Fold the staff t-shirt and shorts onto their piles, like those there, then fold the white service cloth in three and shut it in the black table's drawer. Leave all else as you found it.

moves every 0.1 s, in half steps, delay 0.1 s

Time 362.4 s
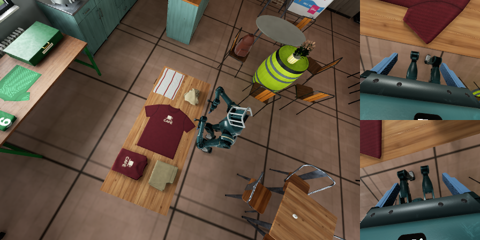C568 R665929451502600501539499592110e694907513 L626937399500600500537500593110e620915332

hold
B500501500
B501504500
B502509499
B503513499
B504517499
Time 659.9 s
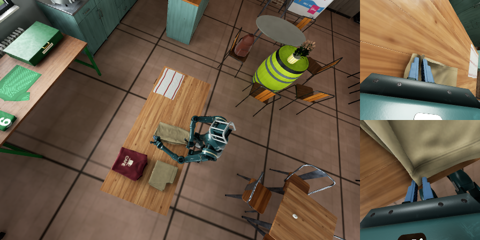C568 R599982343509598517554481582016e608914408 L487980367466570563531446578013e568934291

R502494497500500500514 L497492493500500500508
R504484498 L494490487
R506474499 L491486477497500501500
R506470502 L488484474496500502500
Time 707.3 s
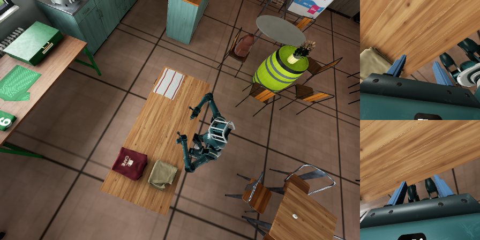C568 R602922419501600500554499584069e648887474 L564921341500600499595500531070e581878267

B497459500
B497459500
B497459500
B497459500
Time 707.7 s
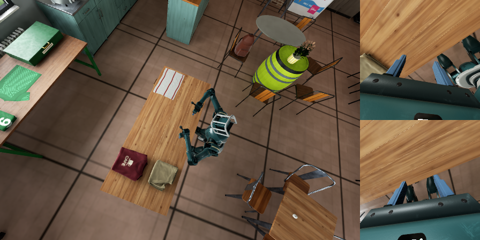C568 R609922436501600500554499584069e655887491 L571921357500600499595500531070e588878283

B497459500
B496458500
B496458500
B497458499
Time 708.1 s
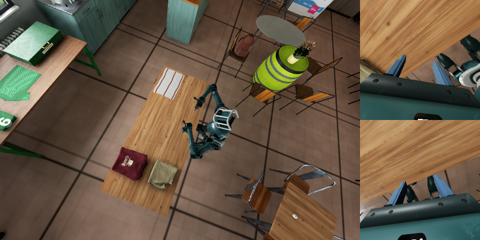C568 R616922450501600500554499584069e663887507 L578921371500600499595500531070e596878300

B497458499
B497458500
B497459500
B497459500
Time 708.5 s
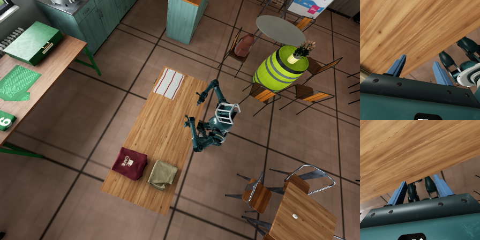C568 R625922469501600500555499584069e671887524 L587921390500600499595500531070e604878316

B496458500
B496458500
B497459500
B497459500
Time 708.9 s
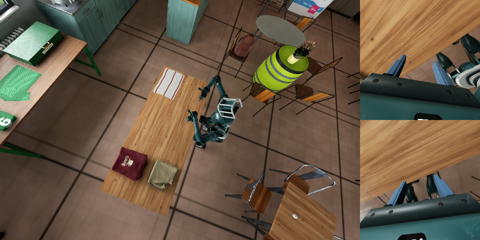C568 R633922485501600500555499584069e679887540 L595921407500600499595500531070e612878333

B497459500
B497459500
B497460500
B497460500
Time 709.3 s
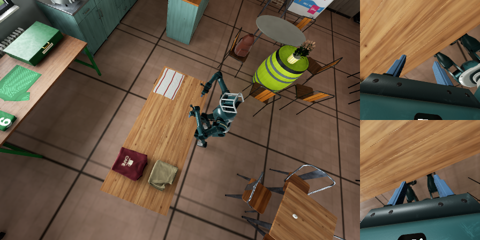C568 R640922502501600500555499584069e686887557 L602921423500600499595500531070e619878349

B497460500
B497460500
B497461500
B497462500
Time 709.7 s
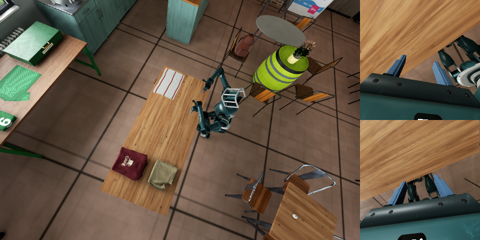C568 R648922518501600500555499584069e694887572 L609921439500600499595500531070e626878365

B497462499
B497462499
B497462500
B497463500
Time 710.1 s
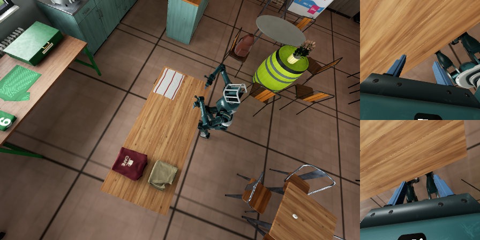C568 R655922533501600500555499584069e701887588 L617921454500600499595500531070e633878381

B497464500
B497464500
B497464500
B497465500
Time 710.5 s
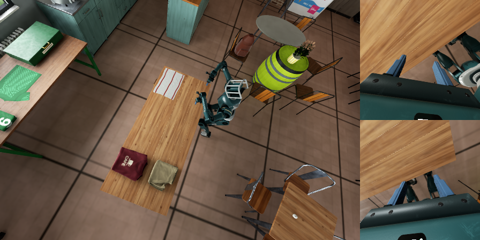C568 R661922545501600500555499584069e708887602 L622921467500600499595500531070e640878395

B498466500
B498466500
B497466500
B497467500
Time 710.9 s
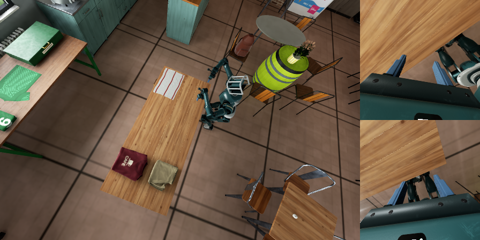C568 R668922561501600500555499584069e714887616 L630921482500600499595500531070e647878409

B497468500
B498469500
B498470500
B498470500
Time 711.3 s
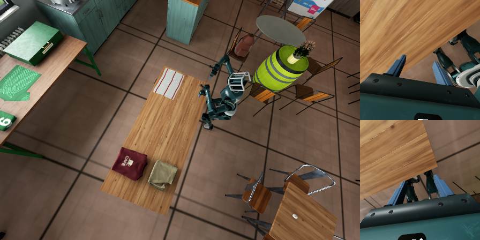C568 R673922572501600500555499584069e720887629 L635921494500600499595500531070e653878422

B498471500
B498472500
B498473500
B497473500
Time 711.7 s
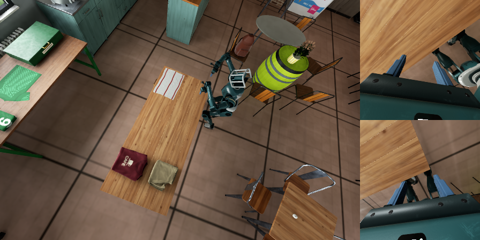C568 R679922583501600500555499584069e725887640 L640921505500600499595500531070e658878433

B498474499
B498475499
B498476500
B498476501
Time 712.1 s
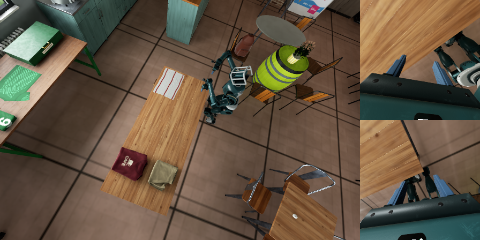C568 R684922594501600500555499584069e731887651 L645921516500600499595500530070e663878444

B498477500
B498478500
B499480500
B499481500
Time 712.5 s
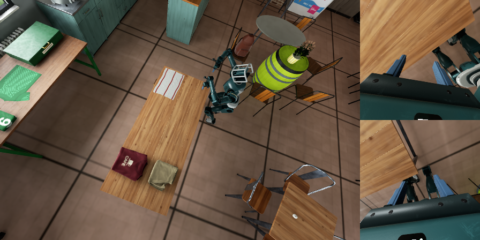C568 R688922603501600500555499584069e735887660 L650921525500600499595500530070e667878453

B499481500
B498482500
B498483500
B499484500
